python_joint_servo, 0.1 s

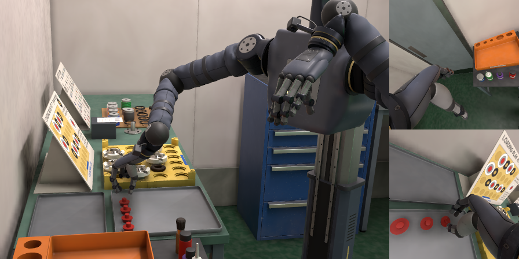R joints 39 63 -70 109 24 -86 115, 459 -393 880, 1 0 -100, 49 -87 0, 25, tips 15 27 125, 24 67 126, 6 67 126, -10 40 66, -22 39 59. L joints 71 50 -31 124 67 -115 51, 467 250 1272, 0 0 -100, -100 0 0, 96, tips 15 12 123, 21 -106 124, 4 -106 125, -13 -107 122, -28 -104 102. Torso joints 806. Base. Camera 1276 875 1524, -63 -72 -28, -76 65 3
right.servo_j([0.674, 1.094, -1.225, 1.894, 0.426, -1.494, 2.000])
right.gripper.move(0.025)
right.move_thumb(0.015, 0.027, 0.125)
right.move_index(0.024, 0.067, 0.126)
right.move_middle(0.006, 0.067, 0.126)
right.move_ring(-0.010, 0.040, 0.066)
right.move_little(-0.022, 0.039, 0.059)
left.servo_j([1.236, 0.877, -0.534, 2.162, 1.167, -2.010, 0.882])
left.gripper.move(0.096)
left.move_thumb(0.015, 0.012, 0.123)
left.move_index(0.021, -0.106, 0.124)
left.move_middle(0.004, -0.106, 0.125)
left.move_ring(-0.013, -0.107, 0.122)
left.move_little(-0.028, -0.104, 0.102)
torso.move(0.806)
base.move(0.000, 0.000, 0.000)

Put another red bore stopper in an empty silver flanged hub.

right.servo_j([0.648, 1.069, -1.235, 1.850, 0.395, -1.462, 2.013])
right.move_index(0.024, 0.067, 0.125)
right.move_little(-0.021, 0.040, 0.060)
